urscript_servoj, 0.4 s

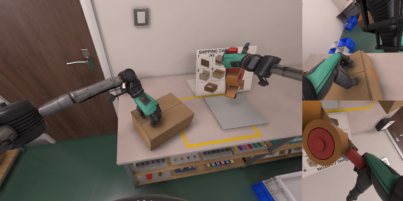R joints 86 64 -100 81 18 -6 -51, 696 -406 1139, 94 -33 10, 32 72 -61, 45, tips -1 -19 118, 22 41 65, 6 40 64, -10 35 62, -20 33 61. L joints 63 27 -74 79 -79 79 93, 428 16 949, 6 -5 -100, 64 77 1, 39, tips 15 -20 124, 21 -73 125, 4 -76 126, -12 -76 122, -27 -79 109. Torso joints 372. Base. Head 0 45. Camera 90 0 1431, 69 0 -72, 0 -100 0
servoj([1.5093, 1.1167, -1.7496, 1.4070, 0.3145, -0.1134, -0.8920]) # right
rq_move(136) # right
set_thumb([-0.001, -0.019, 0.118]) # right
set_index([0.022, 0.041, 0.065]) # right
set_middle([0.006, 0.040, 0.064]) # right
set_ring([-0.010, 0.035, 0.062]) # right
set_little([-0.020, 0.033, 0.061]) # right
servoj([1.0966, 0.4642, -1.2926, 1.3770, -1.3778, 1.3755, 1.6280]) # left
rq_move(151) # left
set_thumb([0.015, -0.020, 0.124]) # left
set_index([0.021, -0.073, 0.125]) # left
set_middle([0.004, -0.076, 0.126]) # left
set_ring([-0.012, -0.076, 0.122]) # left
set_little([-0.027, -0.079, 0.109]) # left
set_torso([0.372])
set_base([0.000, 0.000, 0.0000])
set_head([-0.0004, 0.7857])

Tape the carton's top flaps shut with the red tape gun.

servoj([1.6331, 1.0555, -1.9000, 1.3541, 0.5508, -0.1292, -0.8062]) # right
rq_move(130) # right
set_thumb([-0.001, -0.019, 0.117]) # right
set_index([0.022, 0.043, 0.061]) # right
set_middle([0.006, 0.042, 0.059]) # right
set_ring([-0.011, 0.037, 0.056]) # right
set_little([-0.019, 0.034, 0.058]) # right
servoj([1.0908, 0.4618, -1.2988, 1.3701, -1.3858, 1.3692, 1.6225]) # left
rq_move(142) # left
set_thumb([0.015, -0.019, 0.124]) # left
set_index([0.021, -0.075, 0.126]) # left
set_ring([-0.012, -0.077, 0.121]) # left
set_base([0.000, 0.000, -0.0001])
